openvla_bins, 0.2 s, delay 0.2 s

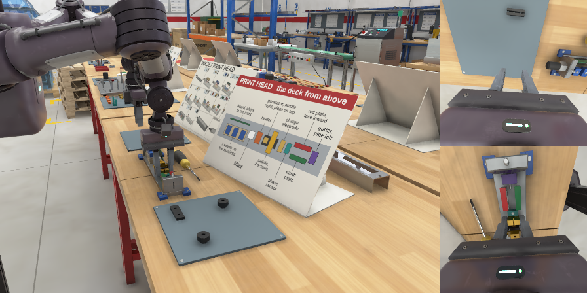R -157 67 991, 0 94 34, -93 13 -35, 25. L -291 -90 1263, 1 94 34, 37 31 -87, 36. Base. Camera 1329, 0 -94 -34

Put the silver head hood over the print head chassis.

128 128 128 128 128 128 93 128 128 128 128 128 128 82 128 128 128
